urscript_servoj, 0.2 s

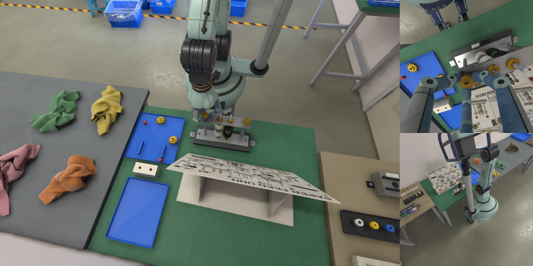R joints 1 -16 135 4 50 -43, 258 5 932, 0 4 -100, 77 63 3, 21, tips 0 -18 145, 17 9 145, -15 9 144. Torso joints 155. Base. Camera 626 71 1484, -47 -11 -88, -18 98 -3
servoj([0.0233, -0.2809, 2.3575, 0.0652, 0.8653, -0.7501])
rq_move(218)
set_thumb([0.000, -0.018, 0.145])
set_index([0.017, 0.009, 0.145])
set_middle([-0.015, 0.009, 0.144])
set_torso([0.155])
set_base([0.000, 0.000, 0.0000])

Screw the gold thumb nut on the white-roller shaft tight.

servoj([0.0212, -0.2824, 2.3556, 0.0616, 0.8716, -0.2321])
rq_move(245)
set_thumb([0.000, -0.001, 0.135])
set_index([-0.009, -0.005, 0.128])
set_middle([0.008, -0.004, 0.130])
set_base([0.000, 0.000, 0.0001])
